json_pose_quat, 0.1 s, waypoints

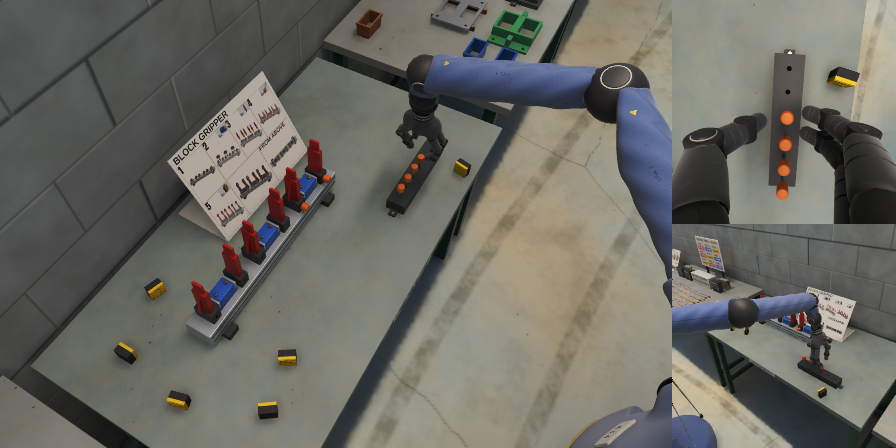R 940 -563 129, 7 -22 -97, -96 -26 -1, 45, tips 0 -34 177, 15 33 178, -15 33 178. Base. Camera 299 433 1379, 41 -41 -82, -70 -71 0
{"arm": {"position": [0.940, -0.563, 0.129], "rotation": [0.067, 0.789, -0.604, 0.095], "gripper": 0.045, "thumb": [0.000, -0.034, 0.177], "index": [0.015, 0.033, 0.178], "middle": [-0.015, 0.033, 0.178]}, "base": [0.000, 0.000, 0.000]}

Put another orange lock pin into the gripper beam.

{"arm": {"position": [0.940, -0.563, 0.123], "gripper": 0.037, "thumb": [0.000, -0.028, 0.177], "index": [0.015, 0.027, 0.178], "middle": [-0.015, 0.028, 0.178]}}
